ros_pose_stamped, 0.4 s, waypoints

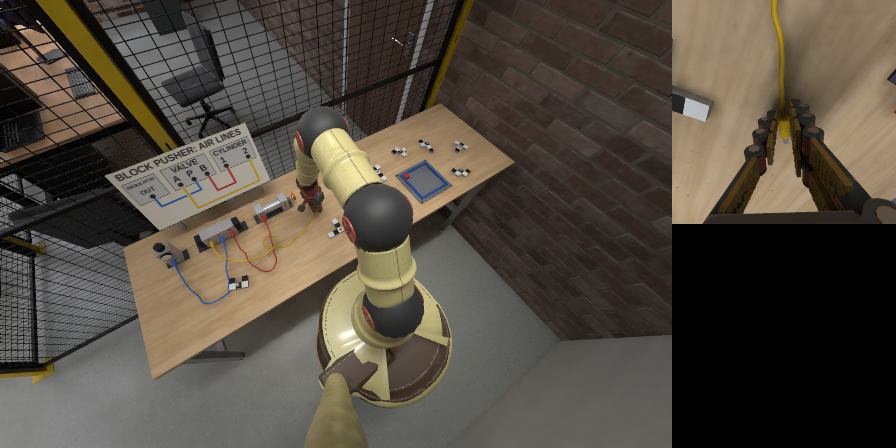R 592 -132 30, 8 -15 -98, 90 43 1, 14. Base. Camera 34 153 1035, 38 -27 -88, -57 -82 0
pose: {position: {x: 0.5919, y: -0.1318, z: 0.0304}, orientation: {x: 0.533, y: 0.841, z: -0.043, w: 0.077}}
gripper: {position: 0.0136}
base: {forward: 0.0000, left: 0.0000, turn_left: 0.000}

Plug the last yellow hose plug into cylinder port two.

pose: {position: {x: 0.5926, y: -0.1291, z: 0.0764}, orientation: {x: 0.530, y: 0.844, z: -0.042, w: 0.076}}
gripper: {position: 0.0061}
